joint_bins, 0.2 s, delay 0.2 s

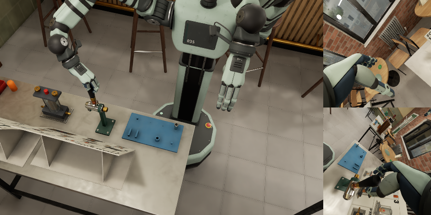R joints 148 31 -29 87 -51 -54 -71, 462 -374 293, 0 0 -100, 31 95 0, 41, tips 13 12 104, 20 65 105, 5 66 106, -8 34 55. L joints 156 5 44 65 62 -44 -31, 552 112 552, 0 0 -100, -100 0 0, 81, tips 13 10 103, 18 -89 104, 3 -89 105, -11 -90 102. Torso joints 833. Base. Camera 1042 43 1126, -56 -12 -82, -27 96 4

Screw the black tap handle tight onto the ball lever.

99 139 184 96 134 57 87 129 128 128 128 128 128 128 128 128 128 128 128 128 128 129 128 129 128 128 128 255 128 128 128 128 128 128 128 128 128 128 128 128 128 128 128 128
